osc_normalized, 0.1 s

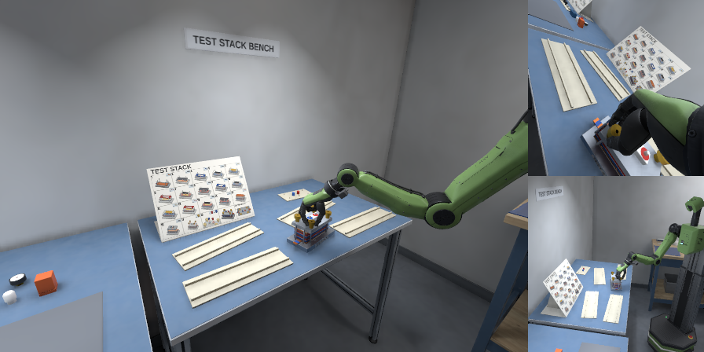R 634 -185 111, 0 -2 -100, 100 -6 0, 17, tips 15 29 124, 24 60 125, 5 63 124, -10 42 57. Base. Camera 539 613 559, 31 -89 -32, -94 -33 1

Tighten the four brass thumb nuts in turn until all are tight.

[0.005, -0.003, 0.001, 0.078, -0.018, -0.131, 0.96, 0.000, 0.000, 0.000, 0.000, 0.000, 0.000, 0.000, 0.000, 0.000, 0.000, 0.000, 0.000, 0.000, 0.000, 0.000]
